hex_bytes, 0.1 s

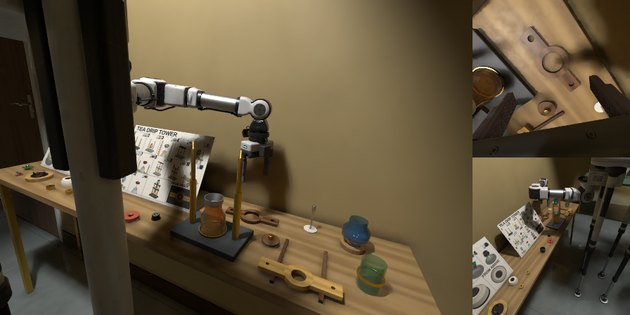R 80 265 716, -1 100 0, 77 0 64, 102. Base. Camera 432, 2 28 96, 100 -6 0

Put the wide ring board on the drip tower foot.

7FF8098CE8008008000ED800800800
